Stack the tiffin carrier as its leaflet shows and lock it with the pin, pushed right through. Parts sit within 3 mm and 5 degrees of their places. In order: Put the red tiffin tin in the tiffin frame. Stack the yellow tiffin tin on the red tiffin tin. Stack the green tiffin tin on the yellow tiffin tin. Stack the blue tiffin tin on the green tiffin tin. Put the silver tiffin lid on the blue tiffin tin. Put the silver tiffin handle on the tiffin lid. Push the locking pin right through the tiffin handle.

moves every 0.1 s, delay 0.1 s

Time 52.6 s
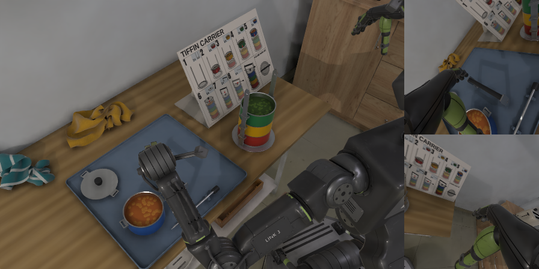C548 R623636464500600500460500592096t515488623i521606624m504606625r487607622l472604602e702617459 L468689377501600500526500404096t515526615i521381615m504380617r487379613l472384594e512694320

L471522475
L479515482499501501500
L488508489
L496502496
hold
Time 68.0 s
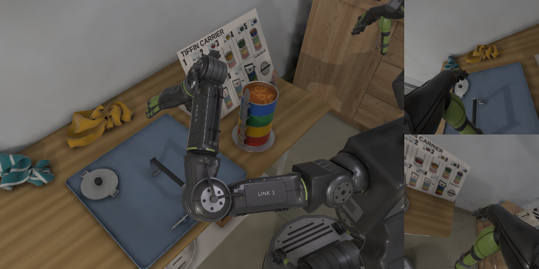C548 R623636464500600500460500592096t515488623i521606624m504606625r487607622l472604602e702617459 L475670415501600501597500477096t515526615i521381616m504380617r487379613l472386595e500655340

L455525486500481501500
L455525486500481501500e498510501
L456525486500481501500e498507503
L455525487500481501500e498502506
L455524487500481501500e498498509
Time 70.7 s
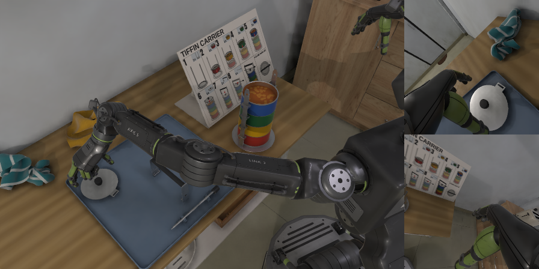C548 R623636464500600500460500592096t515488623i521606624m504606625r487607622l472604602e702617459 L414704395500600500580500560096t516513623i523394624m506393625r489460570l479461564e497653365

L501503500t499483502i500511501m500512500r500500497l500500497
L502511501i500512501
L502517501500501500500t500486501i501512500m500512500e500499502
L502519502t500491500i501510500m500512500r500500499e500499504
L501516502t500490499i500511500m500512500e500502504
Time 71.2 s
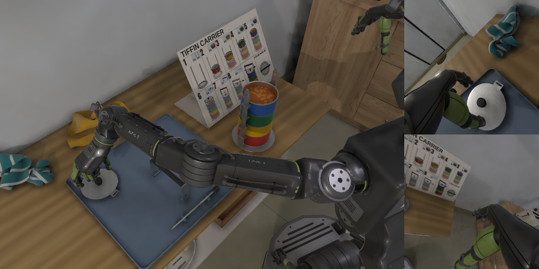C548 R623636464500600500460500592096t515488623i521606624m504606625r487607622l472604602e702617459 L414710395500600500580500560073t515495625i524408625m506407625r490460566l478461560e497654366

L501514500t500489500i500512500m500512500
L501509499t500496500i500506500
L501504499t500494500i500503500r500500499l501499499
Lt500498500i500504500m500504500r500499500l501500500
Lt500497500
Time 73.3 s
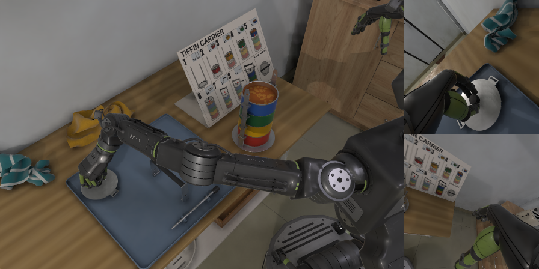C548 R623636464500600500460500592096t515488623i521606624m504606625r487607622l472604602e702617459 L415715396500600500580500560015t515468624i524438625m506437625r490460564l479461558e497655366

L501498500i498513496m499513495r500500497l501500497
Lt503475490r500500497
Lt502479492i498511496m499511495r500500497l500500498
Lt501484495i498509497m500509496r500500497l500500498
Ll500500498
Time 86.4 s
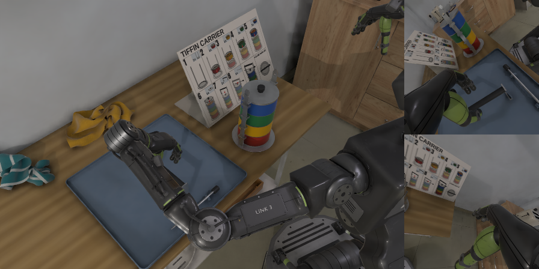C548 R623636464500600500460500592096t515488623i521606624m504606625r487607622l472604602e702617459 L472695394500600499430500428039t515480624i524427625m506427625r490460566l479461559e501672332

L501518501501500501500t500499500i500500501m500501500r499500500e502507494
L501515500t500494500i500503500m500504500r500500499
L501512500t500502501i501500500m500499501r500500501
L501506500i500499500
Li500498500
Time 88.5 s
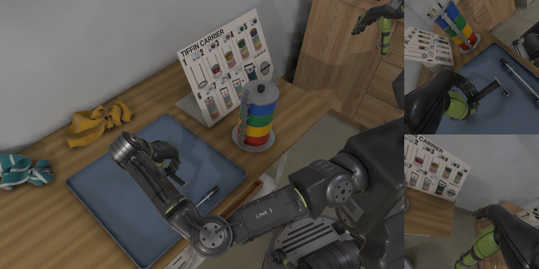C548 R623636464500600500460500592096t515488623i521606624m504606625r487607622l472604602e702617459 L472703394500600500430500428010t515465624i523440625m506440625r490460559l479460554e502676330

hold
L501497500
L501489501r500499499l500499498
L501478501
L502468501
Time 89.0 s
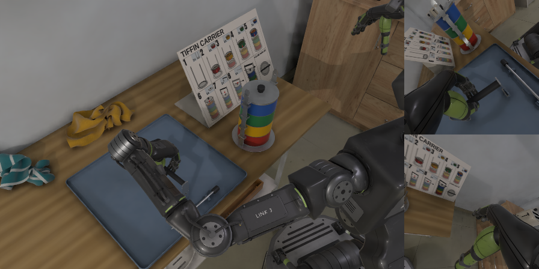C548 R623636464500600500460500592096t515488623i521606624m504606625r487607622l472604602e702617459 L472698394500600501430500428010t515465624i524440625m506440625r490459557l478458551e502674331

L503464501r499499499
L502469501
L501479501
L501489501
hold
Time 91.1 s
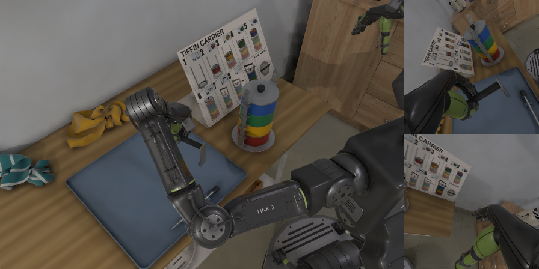C548 R623636464500600500460500592096t515488623i521606624m504606625r487607622l472604602e702617459 L486665402499600500456500410010t514465624i523440625m506440625r490457556l478458551e501664334

L523456513500481500500
L522458514501482499500
L523461515501482499500
L524465516500482500500e503474509
L526470518500482500500
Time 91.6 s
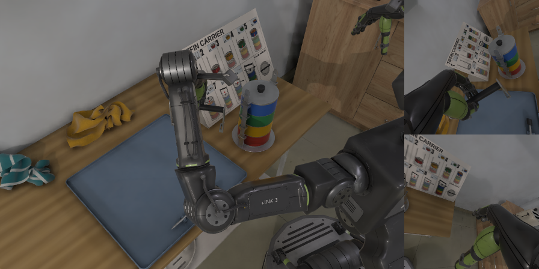C548 R623636464500600500460500592096t515488623i521606624m504606625r487607622l472604602e702617459 L498643409500600500490500401010t514466624i523441625m506440625r490457556l478458551e502650337

L529476522500481500500
L532481524501481500500
L535488527501482500500
L537493529501482500500
L538496531500481500500
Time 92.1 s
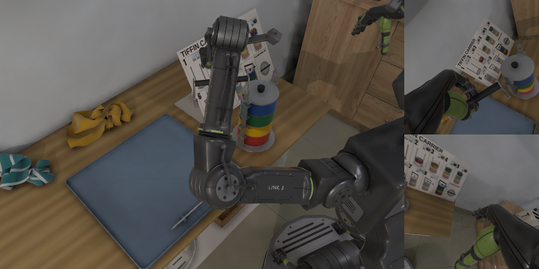C548 R623636464500600500460500592096t515488623i521606624m504606625r487607622l472604602e702617459 L515635423499600501524501403010t514466624i523441625m506440625r490457556l478458551e507634342

L538499532500481499500
L538500533501482499500e517467523
L539500532501482500500t504474489e521466527
L539499531501482500500e527464529
L536498529500483500500e530467529
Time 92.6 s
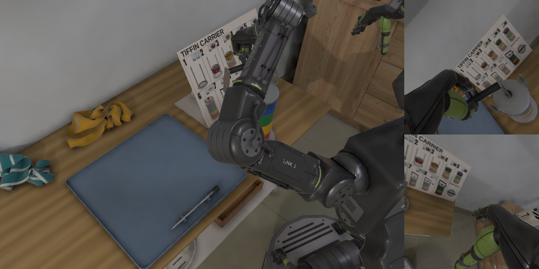C548 R623636464500600500460500592096t515488623i521606624m504606625r487607622l472604602e702617459 L535635440499600501556501417010t514466624i523441625m506440625r490457556l478458551e518615355

L528498523500487500500e525476525
L519500516501491500500
L509499507501495499500
L502499501
hold
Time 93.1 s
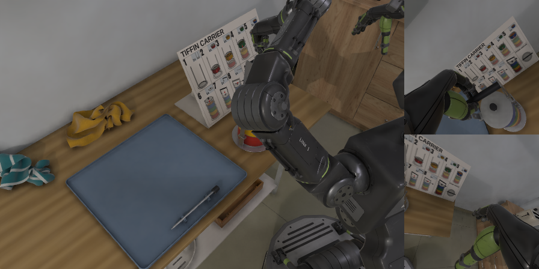C548 R623636464500600500460500592096t515488623i521606624m504606625r487607622l472604602e702617459 L544635448499600501568501426010t514466624i523441625m506440625r490457556l478458551e526607364

hold
hold
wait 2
L499499499
hold
hold
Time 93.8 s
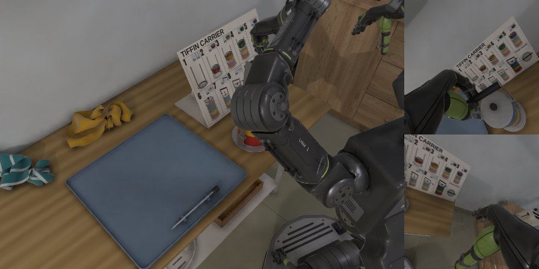C548 R623636464500600500460500592096t515488623i521606624m504606625r487607622l472604602e702617459 L544635448499600501567501426010t514466624i523441625m506440625r490457556l478458551e526608363

hold
L501501501500499500500
L501504502499497500500
L500506502499497500500
L500505502499497500500
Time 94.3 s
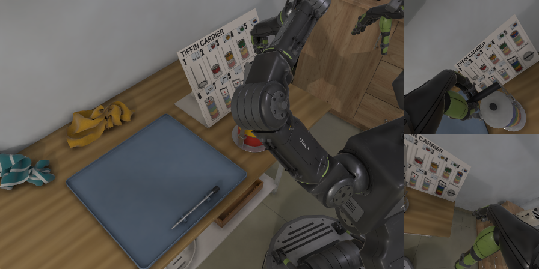C548 R623636464500600500460500592096t515488623i521606624m504606625r487607622l472604602e702617459 L544636448499600500570500428010t514466624i523441625m506440625r490457556l478458551e526607364

L500504501
L501504501
L500504500
L499503499
L499502499
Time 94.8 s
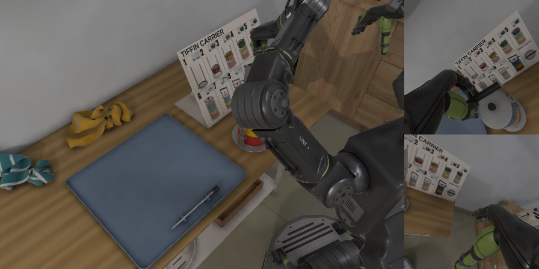C548 R623636464500600500460500592096t515488623i521606624m504606625r487607622l472604602e702617459 L544639448499600500571500429010t514466624i523441625m506440625r490457556l478458551e526607365

L501503500
hold
hold
hold
L500502499500500499500
L500505499
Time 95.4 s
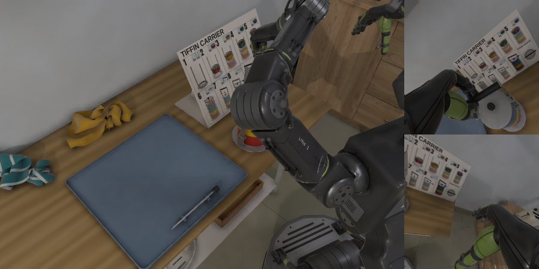C548 R623636464500600500460500592096t515488623i521606624m504606625r487607622l472604602e702617459 L544640449500600500571500429010t514466624i523441625m506440625r490457556l478458551e526608364

L500509500
L500512501
L501510501
L501506500
L500504499
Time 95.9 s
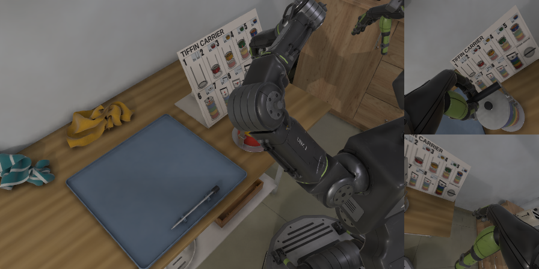C548 R623636464500600500460500592096t515488623i521606624m504606625r487607622l472604602e702617459 L544646449500600500571499429010t514466624i523441625m506440625r490457556l478458551e524609365

L499503498
L500505499
L501507500
L501508500
L500507500
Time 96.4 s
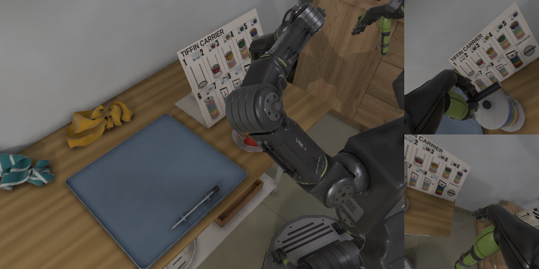C548 R623636464500600500460500592096t515488623i521606624m504606625r487607622l472604602e702617459 L544649448500600500571500429010t514466624i523441625m506440625r490457556l478458551e523610364

L500504500
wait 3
Lt502487496i499506498m500507498
Lt500499500i500500501m500501500
Lt500502500i500498500m500498500
Lt500504500i500496500m500496500
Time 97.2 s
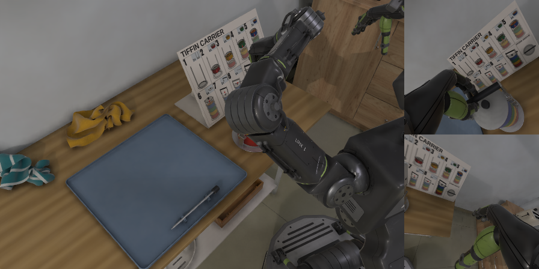C548 R623636464500600500460500592096t515488623i521606624m504606625r487607622l472604602e702617459 L544650448500600500571500429013t514467624i524439626m506439626r490457556l478458551e523610364

Lt500511499i500489499m500489499r500501502l500501501
Lt501516500i500485500m500486500r500500504l501503503
Lt501511500i500490500m500490500r500501503l500501504
Lr500502506l501502504
Ll501501506
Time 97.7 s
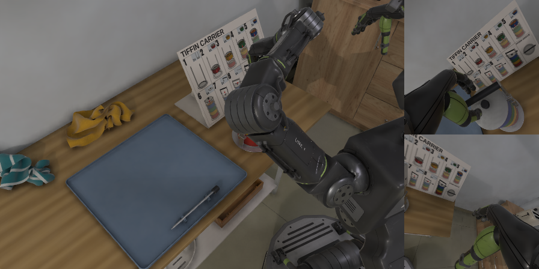C548 R623636464500600500460500592096t515488623i521606624m504606625r487607622l472604602e702617459 L544651448500600500571499429042t515482624i524425625m506425625r490459560l478460555e523610364

Lr500500503
Lr500500502l500500503
Lr500500502
L500494500
L500484500
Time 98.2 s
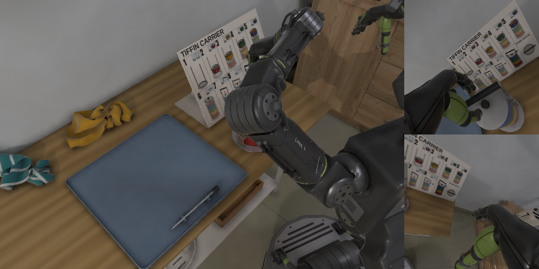C548 R623636464500600500460500592096t515488623i521606624m504606625r487607622l472604602e702617459 L544650448500600500571499429042t515482624i524425625m506425625r490460565l478461559e523610364

L498475495r500500501e502498497
L494469485e499500489
L488471474
L484479464
L482488460
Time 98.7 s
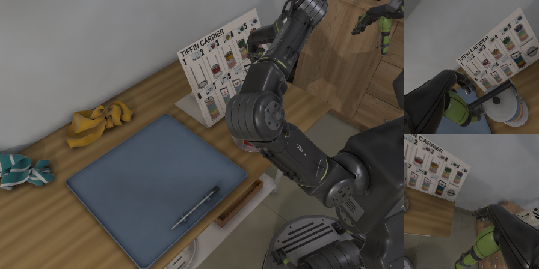C548 R623636464500600500460500592096t515488623i521606624m504606625r487607622l472604602e702617459 L539636438500600500571500429042t515482624i524425625m506425625r490460566l478461559e522611356

L482493462
L485495469
L490497478
L494498487
hold
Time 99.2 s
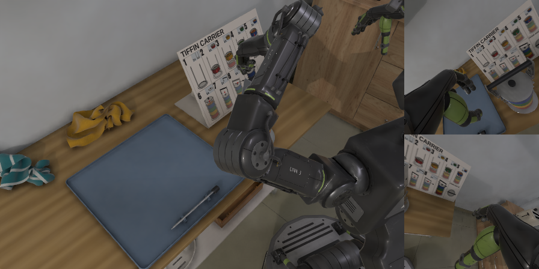C548 R623636464500600500460500592096t515488623i521606624m504606625r487607622l472604602e702617459 L532634423501600500571500429042t515482624i524425625m506425625r490460566l478461559e517618344

hold
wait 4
L501500501
hold
hold
hold
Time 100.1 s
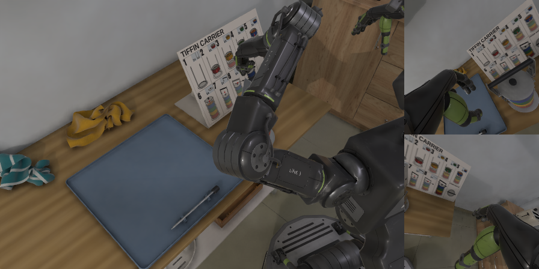C548 R623636464500600500460500592096t515488623i521606624m504606625r487607622l472604602e702617459 L532634423500600500571500429042t515482624i524425625m506425625r490460566l478461559e517618344

B498502504
B493508516
B486516532
B478524548
B473529559
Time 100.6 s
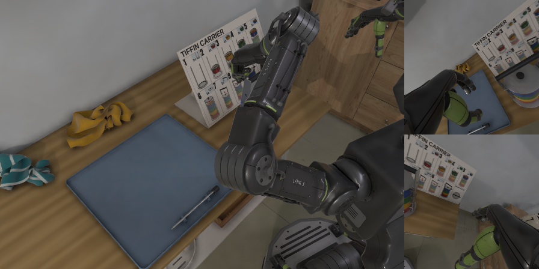C548 R612637457500600499452500588096t515488623i521606624m504606625r487607622l472604602e691617457 L525634408500600499577499436042t515482624i524425625m506425625r490460566l478461559e517618327

B470532565
B469533566
B471531563
B475526555
B481520542
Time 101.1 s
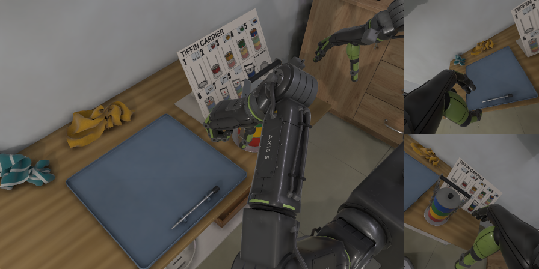C548 R585636427500600501433500574096t515488623i521606624m504606625r487607622l472604602e662617448 L512634359501600500590500456042t515482624i524425625m506425625r490460566l478461559e524618280

B488513527
B495505511
hold
hold
hold
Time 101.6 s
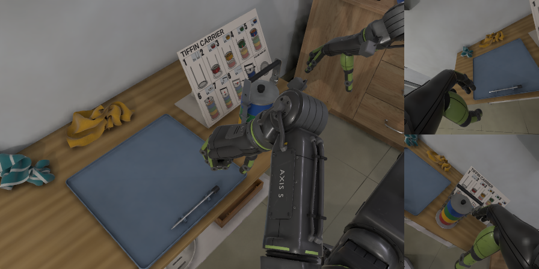C548 R581636422500600500429500571096t515488623i521606624m504606625r487607622l472604602e657617445 L512634351500600500592499460042t515482624i524425625m506425625r490460566l478461559e527618271

hold
L500499498
hold
hold
R499501501
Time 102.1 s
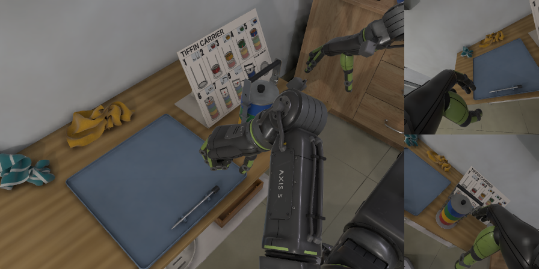C548 R581636421500600500429500571096t515488623i521606624m504606625r487607622l472604602e657617445 L512634350500600500592500460042t515482624i524425625m506425625r490460566l478461559e527618271

R492508497499500501500
R482516492498500502500
R472525488498500502500
R465532486497500503500
R463535485496500504500
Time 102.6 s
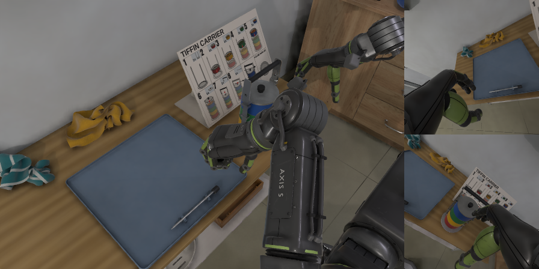C548 R570647416497600497429500570096t515488623i521606624m504606625r487607622l472604602e648618446 L512634350500600500592500460042t515482624i524425625m506425625r490460566l478461559e527618271

R464534485496500504500e470503499
R464534484497500503500e468503497
R463534484497500504500e466506497
R463534485496500504500e465509497
R463533485496500504500
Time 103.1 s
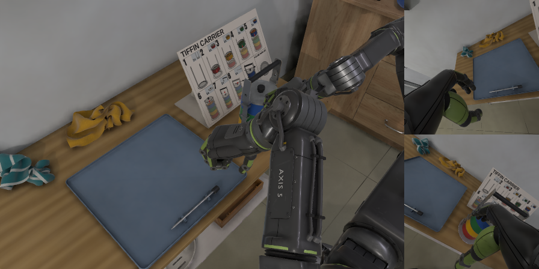C548 R549666407491599490429501570096t515488623i521606624m504606625r487607622l472604602e630621445 L512634350500600500592500460042t515482624i524425625m506425625r490460566l478461559e527618271

R463533485497500504500
R463534484497500504500
R464533485496501504500
R464534485496501504500
R464534485497500505500
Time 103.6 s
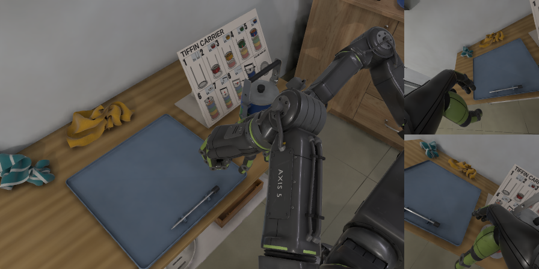C548 R528685398485598484429501571096t515488623i521606624m504606625r487607622l472604602e609629440 L512634350500600500592499460042t515482624i524425625m506425625r490460566l478461559e527618271

R464534485497500505500
R464532486497500504500
R465530486497500504500
R473523489498500503500
R483515493498501503500e485523495
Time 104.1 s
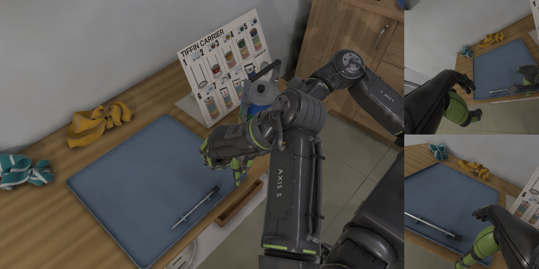C548 R510702389480596479429501570096t515488623i521606624m504606625r487607622l472604602e594642433 L511634350501600500592499460042t515482624i524425625m506425625r490460566l478461559e527618271

R492507498499501502500e492518500
hold
hold
hold
hold
Rr500499500
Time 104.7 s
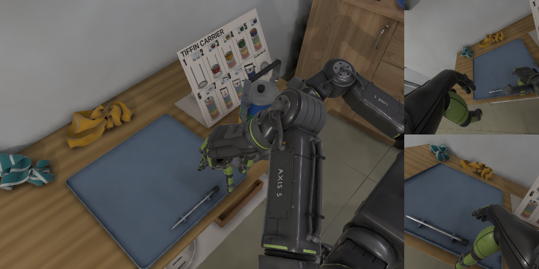C548 R507704388478595478429500571096t515488623i521606624m504606625r487607622l472604602e592646433 L512634350501600500592499460042t515482624i524425625m506425625r490460566l478461559e527618271

Ri501500500m501500500r500480501l501492504
Ri502500500m502500500r501448487l503463506
Ri502500500r502437457l507439486
Rr502458447l506446460
Rr502486461l505473456
Rr501499487l501496474
